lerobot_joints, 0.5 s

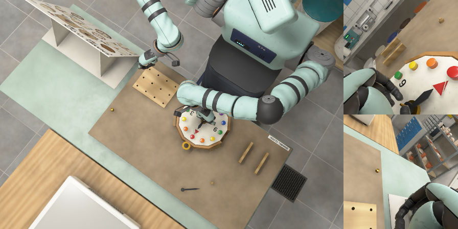R joints 128 94 -108 144 -142 108 -101, 404 -299 143, 0 0 -100, 76 -65 0, 0, tips 12 34 90, 16 41 91, 5 38 53. L joints 123 18 -104 86 -108 123 -45, 432 4 64, 0 1 -100, 8 -100 -1, 4, tips 15 -28 91, 15 -53 92, 5 -36 62. Torso joints 194. Base. Camera 753 43 1289, -21 -13 -97, -57 82 1
{"right_j1.pos": 127.9, "right_j2.pos": 94.4, "right_j3.pos": -107.7, "right_j4.pos": 143.9, "right_j5.pos": -142.3, "right_j6.pos": 108.1, "right_j7.pos": -100.9, "right_grip.pos": 0, "right_thumb_x.pos": 12.2, "right_thumb_y.pos": 34.1, "right_thumb_z.pos": 89.7, "right_index_x.pos": 16.3, "right_index_y.pos": 41.3, "right_index_z.pos": 90.9, "right_middle_x.pos": 5.1, "right_middle_y.pos": 37.5, "right_middle_z.pos": 52.8, "left_j1.pos": 123.2, "left_j2.pos": 17.8, "left_j3.pos": -104.0, "left_j4.pos": 86.1, "left_j5.pos": -108.0, "left_j6.pos": 123.4, "left_j7.pos": -45.0, "left_grip.pos": 6, "left_thumb_x.pos": 14.6, "left_thumb_y.pos": -27.6, "left_thumb_z.pos": 90.9, "left_index_x.pos": 14.6, "left_index_y.pos": -52.8, "left_index_z.pos": 92.4, "left_middle_x.pos": 5.4, "left_middle_y.pos": -36.5, "left_middle_z.pos": 61.9, "t1.pos": 194.1, "forward.pos": 0.0, "left.pos": 0.0, "turn_left.pos": 0.0}

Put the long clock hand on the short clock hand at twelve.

{"right_j1.pos": 127.9, "right_j2.pos": 94.5, "right_j3.pos": -107.7, "right_j4.pos": 143.9, "right_j5.pos": -142.3, "right_j6.pos": 108.2, "right_j7.pos": -100.9, "right_grip.pos": 0, "right_thumb_x.pos": 15.5, "right_thumb_y.pos": 39.0, "right_thumb_z.pos": 87.1, "right_index_x.pos": 17.8, "right_index_y.pos": 36.4, "right_index_z.pos": 88.0, "right_middle_x.pos": 5.1, "right_middle_y.pos": 37.6, "right_middle_z.pos": 52.7, "left_j1.pos": 124.6, "left_j2.pos": 21.4, "left_j3.pos": -111.0, "left_j4.pos": 80.9, "left_j5.pos": -114.4, "left_j6.pos": 111.2, "left_j7.pos": -68.9, "left_grip.pos": 20, "left_thumb_x.pos": 14.2, "left_thumb_y.pos": -19.5, "left_thumb_z.pos": 90.4, "left_index_x.pos": 13.9, "left_index_y.pos": -59.5, "left_index_z.pos": 91.3, "left_middle_x.pos": 5.4, "left_middle_y.pos": -36.6, "left_middle_z.pos": 61.5, "t1.pos": 194.2, "forward.pos": 0.0, "left.pos": 0.0, "turn_left.pos": 0.0}
